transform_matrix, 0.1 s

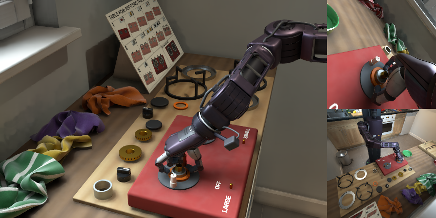R 491 182 64, 3 -5 -100, 84 55 0, 27, tips 13 12 91, 13 67 91, 5 38 53, -9 35 47, -19 35 43. Base. Camera 201 756 586, 44 -76 -49, -87 -50 0
matrix: -0.546 0.837 0.032 0.491 0.836 0.547 -0.048 0.182 -0.058 0.001 -0.998 0.064; gripper: 0.027; thumb: 0.013 0.012 0.091; index: 0.013 0.067 0.091; middle: 0.005 0.038 0.053; ring: -0.009 0.035 0.047; little: -0.019 0.035 0.043
base: 0.000 0.000 0.000

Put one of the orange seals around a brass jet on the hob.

matrix: -0.545 0.837 0.034 0.491 0.836 0.546 -0.047 0.182 -0.058 0.003 -0.998 0.064; gripper: 0.034; thumb: 0.013 0.007 0.094; index: 0.013 0.072 0.094; ring: -0.009 0.035 0.048; little: -0.018 0.035 0.043
